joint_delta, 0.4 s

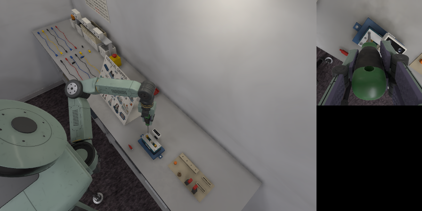R joints -61 115 65 114 56 100 -92, 601 -34 232, 0 0 -100, 50 -87 0, 30. Torso joints 612. Base. Camera 232 -424 1094, 45 39 -81, 68 -73 3

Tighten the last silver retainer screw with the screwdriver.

R508477496507516511323470 B500500500
